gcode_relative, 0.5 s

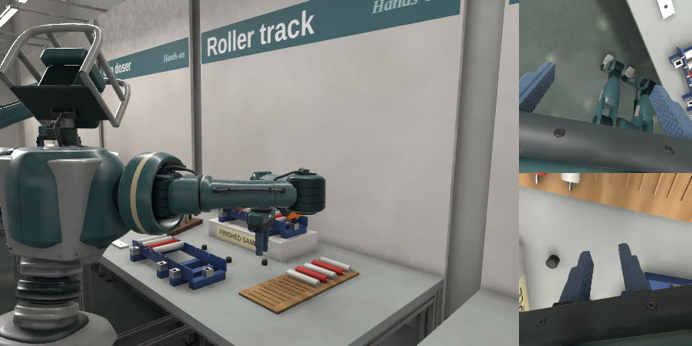R 400 -348 90, 1 1 -100, -100 9 0, 31. L 362 361 338, 0 -1 -100, 29 -96 1, 110. Base. Camera -658 -664 468, 95 29 -13, 29 -96 1

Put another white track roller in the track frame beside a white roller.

T1 G91 G1 X-6.4 Y-102.9 Z-16.6 A0.2 B0.5 C-19.6 S30.8
